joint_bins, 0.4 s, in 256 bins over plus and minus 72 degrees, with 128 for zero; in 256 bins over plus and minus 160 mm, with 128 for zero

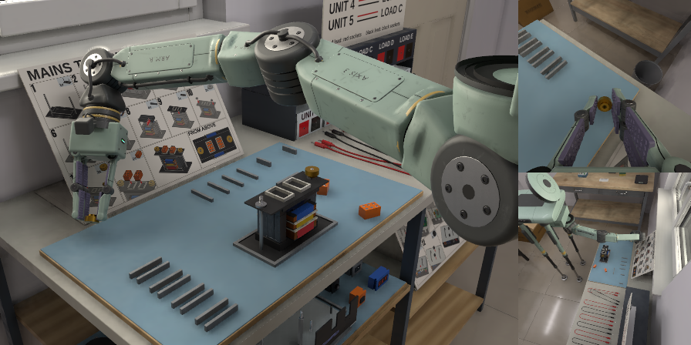R joints 28 98 -114 45 -32 91 -110, 838 36 65, -30 53 -80, 86 50 1, 23. Torso joints 580. Base. Camera 170 516 512, 50 -74 -44, -83 -56 0

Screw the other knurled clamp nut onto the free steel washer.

156 117 138 155 151 105 144 33 128 128 128 128
